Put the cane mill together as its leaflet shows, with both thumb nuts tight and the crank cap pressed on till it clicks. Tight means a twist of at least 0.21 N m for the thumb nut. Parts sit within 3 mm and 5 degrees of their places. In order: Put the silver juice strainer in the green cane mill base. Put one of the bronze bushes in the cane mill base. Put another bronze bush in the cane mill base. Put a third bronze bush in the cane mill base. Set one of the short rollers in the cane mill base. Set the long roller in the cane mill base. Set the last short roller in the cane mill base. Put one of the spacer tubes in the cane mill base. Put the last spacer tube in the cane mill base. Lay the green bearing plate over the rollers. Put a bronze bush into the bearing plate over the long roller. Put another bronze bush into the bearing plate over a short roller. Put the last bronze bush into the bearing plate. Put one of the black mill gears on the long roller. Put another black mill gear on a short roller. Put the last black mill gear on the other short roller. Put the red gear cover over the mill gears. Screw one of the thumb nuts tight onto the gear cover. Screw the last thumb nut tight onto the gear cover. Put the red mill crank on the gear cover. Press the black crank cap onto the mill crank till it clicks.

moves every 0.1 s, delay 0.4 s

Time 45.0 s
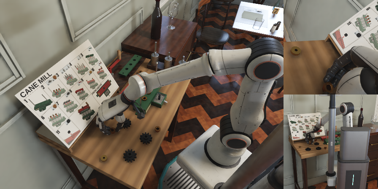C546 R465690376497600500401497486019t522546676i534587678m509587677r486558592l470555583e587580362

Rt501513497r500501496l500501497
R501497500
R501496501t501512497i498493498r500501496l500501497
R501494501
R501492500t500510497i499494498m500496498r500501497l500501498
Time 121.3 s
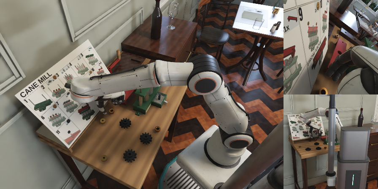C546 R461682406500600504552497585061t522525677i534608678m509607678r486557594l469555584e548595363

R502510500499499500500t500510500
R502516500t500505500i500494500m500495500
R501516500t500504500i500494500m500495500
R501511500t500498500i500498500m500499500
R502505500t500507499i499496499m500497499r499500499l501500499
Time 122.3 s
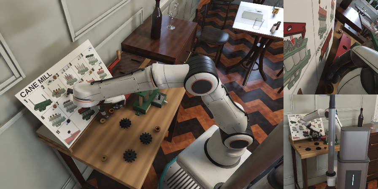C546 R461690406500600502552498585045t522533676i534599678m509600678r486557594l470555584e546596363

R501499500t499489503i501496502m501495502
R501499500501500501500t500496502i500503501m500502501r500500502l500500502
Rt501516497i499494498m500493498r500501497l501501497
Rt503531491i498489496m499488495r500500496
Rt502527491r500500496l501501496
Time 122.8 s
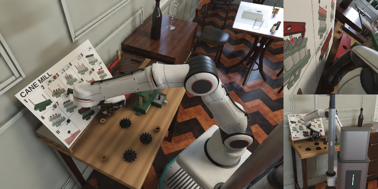C546 R461690406500600502552498585022t522547674i533589676m508591676r486557591l470556582e546596363

Rt501516495i499491498m500491497r500500496l501501496
Rt500513497i499492498r500500496
Rr500501496l500501497
Rt500514496r500501496l500501497
hold
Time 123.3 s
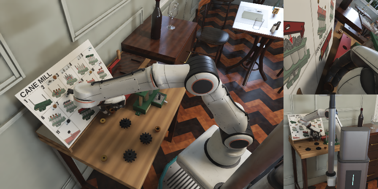C546 R461690406499600503552498585018t523549675i533588677m508589677r486557590l470556581e546596363

R501498500m499493498r500501496l500501497
R501497500
R501496500t501517495i499491498m499491497r500501497l500501497
R501495500
R501494500m500490497r499502498
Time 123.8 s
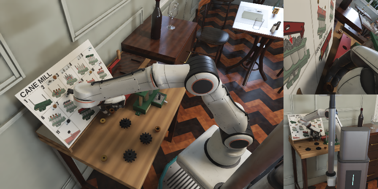C546 R461690406499600503552498585018t522548676i533587677m509588677r486558584l469558576e546596363

R501492500
R504485502500498500500
R507476505500494500500t500515496i499493498m500492497r500502499
R515466511500488500500t500514496m500493497
R525459517500480500500m500492497
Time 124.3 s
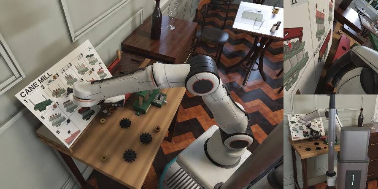C546 R461688406499600503552498585018t522548676i534586678m508588677r486559580l469559572e547596363

R533456521500475500500t500516495
R536458521500474500500t500518494i498491497m500490496
R538460520501474500500t500517495
R539460519501474500500
R540459520501473500500t500516496i499492498m500491497
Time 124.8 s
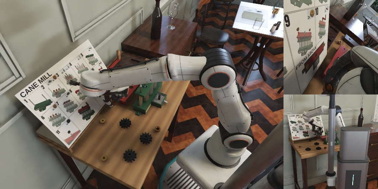C546 R467674410499600503536498593018t522547676i534586678m509587678r486561579l469559572e560588363

R541459521501473500500
R541461521501474500500t501515496i499493498m500492497
R539463519501476500500t500513496i499494498
R536467517502478501500t500510497i499496499m499494498
R530476513501482500500t500508498m499495498
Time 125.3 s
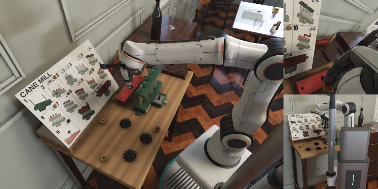C546 R487652421498600502485497599018t522547676i533586678m509587678r486561579l469559572e596579359

R524484510501486500500t500507498i499497499
R514497506501492500500
R507507503t500507498m500496498
R503508501t500508498
hold
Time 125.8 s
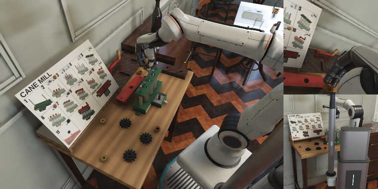C546 R507635430497600503444496583019t522547677i534586678m509587678r486561579l469559572e616582346

hold
hold
R499503500500500498500
R498506500500500497500
R498508500
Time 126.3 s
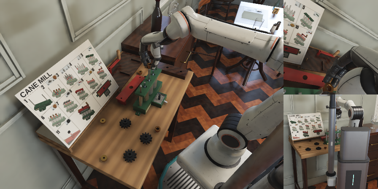C546 R511636432497600504438495579019t522546677i533586678m508587678r486561579l469559572e617583343

R500507499500500499500
hold
hold
hold
R501508501
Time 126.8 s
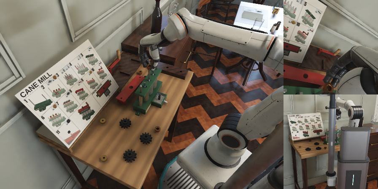C546 R510638432500600504438497579019t522546677i533586678m508587678r486561579l469559572e616582345

R501518501
R501524501499500500500
R500524500
R500524500
R501523500500500500500
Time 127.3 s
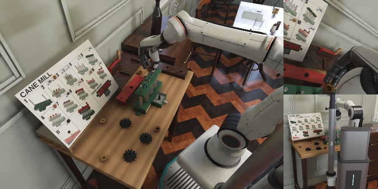C546 R510642432500600504438497579019t522546677i533586678m508587678r486561579l469559572e616582345

R501518501t501509497m500495498
R501513501
R501507500
Rt501510497i499496499
Rt501513497i499494499m500494498
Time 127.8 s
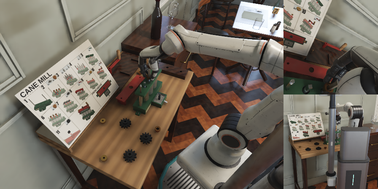C546 R510655432501600503438498579019t522546677i533586678m508587678r486561579l469559572e616582345

Ri499494498
Rt500510497i499495498m500495498
Rt500503499i500499499m500498499
Rt500499500i500501500m500501500
Rt500499500i500502500m500502500
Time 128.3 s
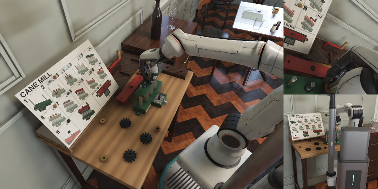C546 R510657432500600503438498579018t523547676i533586678m509587678r486561579l469559572e615582345

Rt500498500i500502500m500502500
Rt500498500i500503500m500503500
R501499501t500494500i500506500m500505500r500499502l500499502
R502492502499499500500t499493500i500508500m500507500
R503484504499497500500t499494500r500497508l501497507
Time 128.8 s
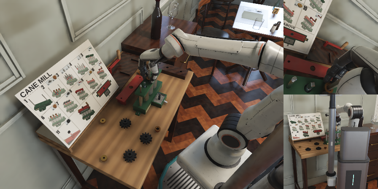C546 R510657432500600503438498579022t523545676i533588678m509589678r486561579l469559572e615582345

R506481513500491500500t499496500r500498505l501498504
R509482522500485500500r500498509l501498508
R506485528500482500500r500499507
R498488530500479501500r500499507l501499506
R489494532499477501500r500500503
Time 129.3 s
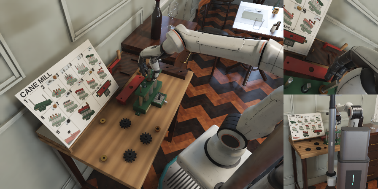C546 R511653433500600502435498576038t522537676i534596678m509596678r486559584l469557576e615582345

R481502534500475501500
R477510535500473501500
R480520536500473501500
R485528536499473501500
R490533535499472501500
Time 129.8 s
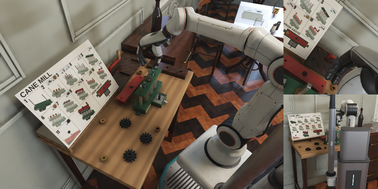C546 R509647449500600502411499546040t522536676i534597678m509597678r486557593l470555584e603580351

R494536535499473501500
R497538533499474501500
R499539532500474501500
R499538531500476500500
R500533524500481500500
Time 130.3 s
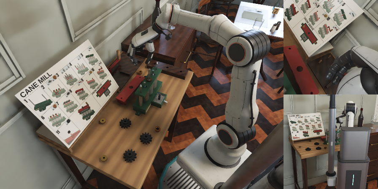C546 R500660468499600501400499495040t522536676i534597678m509597678r486558593l470555584e585584382

R500527514499489500500
R500516505500496500500
R500507501
hold
hold
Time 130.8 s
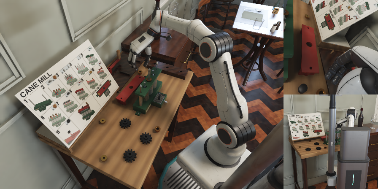C546 R499678483498600500410498456040t521536676i534597678m509597678r486558593l470555584e573601411

hold
hold
R501499499
hold
R501499499
hold
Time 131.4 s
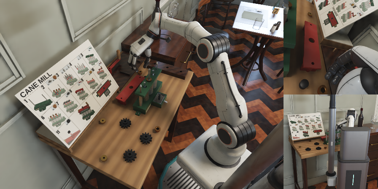C546 R499682485498600500412498453040t521536676i534597678m509597678r486558593l470555584e571604414

hold
R500507499
R501515499
R501518499
R501514499
R501508499
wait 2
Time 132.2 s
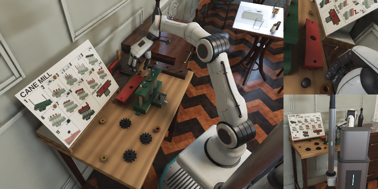C546 R499687485499600499412498453040t521536676i534597678m509597678r486558593l470555584e571604414

Rt500502500i500498500m500497500
R500499500500499500500t500508500i500493500m500492500
Rt500504500i500496500m500497500
R500499499t500507499m500497499r500500499l500500499
Rt500501500i500499500m500498500r500500501l500500501
Rt500503500i500496500m500496500
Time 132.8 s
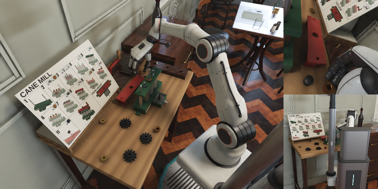C546 R499690485498600500412498453039t522536676i534597678m509596678r486558593l470555584e571605415

Rm500496501l500500501
Rt500503500i500496500m500496500
Ri500499500m500499500r500500499
Rt501513496i499494498m500495497r500500497l501501497
Rt502523492i498490496m500490495r500500496l501501496
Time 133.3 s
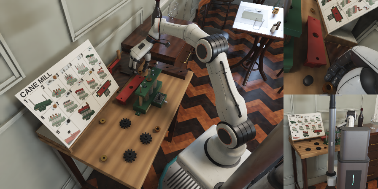C546 R499690485498600500412498452026t522543676i534591678m509589678r486557594l470555585e571605415

R501498499t502526491i498488496m500488495r500500496
Ri498487496m499488495r500500496l501501496
R501497500t502524492m499487495r500500496
R500496500r500500496l501501497
R500494499m500488495r499501496l500501497
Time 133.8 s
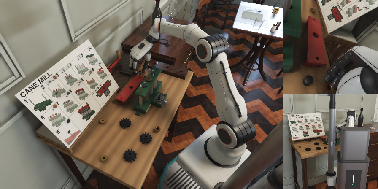C546 R499690485498600499412498452018t522547675i533587677m509586677r486558592l470556583e571605415

R501492499
R501489498t502522492i498489496m500489495r500501496l500501497
R500482492500501500500t502521493i498489497m499490496r500501496l500501497
R498473482i498490497l500501497
R496464467500502500500t502520494r499501497l500501498
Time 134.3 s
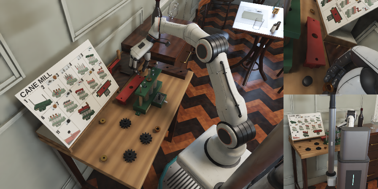C546 R499688485498600499412498452017t522548676i534587677m509586677r486558586l470557577e571605415

R495459456500504501500m500491496r499502498
R495457450500504501500
R496457448499504500500t502519494r500502499
R497458447499504500500t502518494i499490497
R498460448499503500500t502517495i499491497m500492497
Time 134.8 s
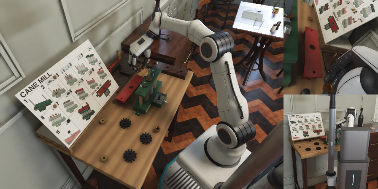C546 R498677477498600500411498454017t522548676i533587678m508586677r486559581l469559573e573598407

R499459447499503500500
R501460449498504500500
R506466453498504500500
R512477459499503500500t502516495
R519493467499502500500i498492498m500493497
